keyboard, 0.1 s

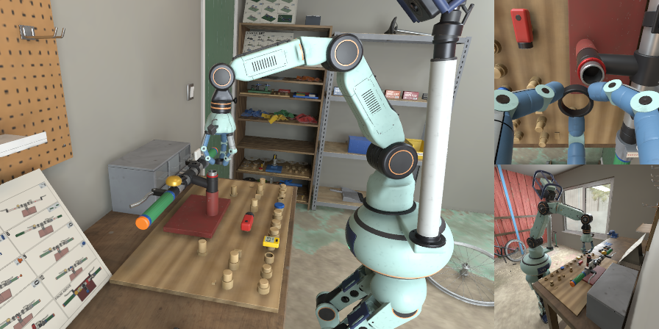R -70 317 923, 0 100 -1, -76 0 65, 30, tips 0 -23 146, 18 11 145, -21 12 146. Base. Camera 1410, 2 34 94, 100 -5 0

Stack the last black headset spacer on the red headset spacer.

> a4 w2 x15
